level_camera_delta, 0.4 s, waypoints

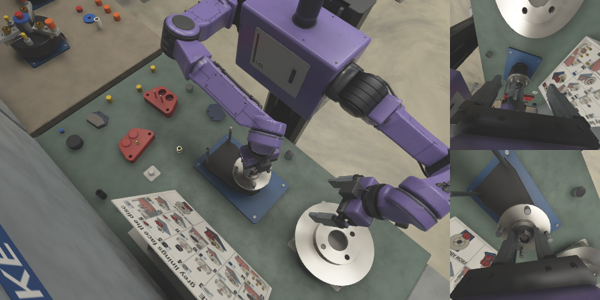R 120 746 307, 0 100 0, 95 0 31, 37. L 272 634 181, -39 88 27, -58 0 -82, 94. Base. Camera 888, 4 90 44, 100 -5 0

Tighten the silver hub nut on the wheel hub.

R499501501500394501500 L500500500 B500500500
